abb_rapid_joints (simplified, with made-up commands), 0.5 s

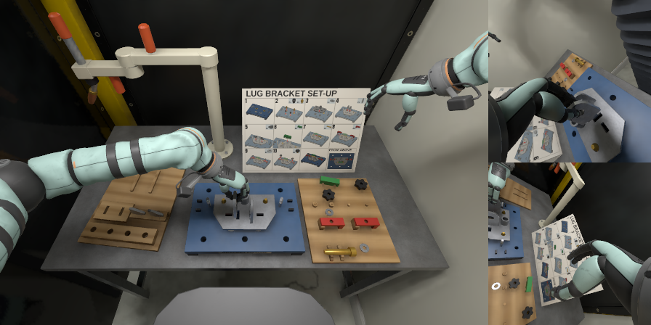R joints 48 80 -35 103 116 -74 12, 481 -317 352, -1 0 -100, 76 65 -1, 60, tips 13 3 104, 18 76 105, 3 76 105. L joints 57 43 -68 105 99 -60 -10, 382 25 169, 0 0 -100, 2 100 0, 3, tips 12 -33 105, 19 -48 105, 6 -48 105. Torso joints 365. Base. Head 0 50. Camera 84 -2 690, 62 0 -78, 0 -100 0
T_ROB_R: MoveAbsJ [47.8,80.5,-34.6,103.0,116.2,-74.2,11.9], v10, fine, tool0;
T_ROB_R: g_MoveTo 60.2;
T_ROB_R: Set_thumb [12.6,3.0,104.2];
T_ROB_R: Set_index [17.5,75.6,105.1];
T_ROB_R: Set_middle [3.4,76.1,105.2];
T_ROB_L: MoveAbsJ [56.8,42.8,-68.0,104.5,98.6,-60.4,-10.3], v10, fine, tool0;
T_ROB_L: g_MoveTo 3.0;
T_ROB_L: Set_thumb [11.9,-32.7,104.7];
T_ROB_L: Set_index [19.4,-48.3,105.4];
T_ROB_L: Set_middle [5.6,-48.4,105.1];
Set_torso [364.8];
Set_base [0.0,0.0,0.0];
Set_head [0.1,49.9];

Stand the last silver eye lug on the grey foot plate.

T_ROB_R: MoveAbsJ [47.7,80.5,-34.6,103.0,116.3,-74.2,11.8], v10, fine, tool0;
T_ROB_R: g_MoveTo 60.1;
T_ROB_R: Set_thumb [12.8,3.1,104.1];
T_ROB_R: Set_index [17.5,76.0,105.0];
T_ROB_R: Set_middle [3.0,76.0,105.2];
T_ROB_L: MoveAbsJ [54.9,40.0,-68.9,101.8,95.4,-58.5,-11.7], v50, fine, tool0;
T_ROB_L: g_MoveTo 0.0;
T_ROB_L: Set_thumb [13.4,-48.9,98.7];
T_ROB_L: Set_index [18.1,-40.3,102.5];
T_ROB_L: Set_middle [4.4,-41.0,101.6];
Set_base [-0.1,0.0,0.0];
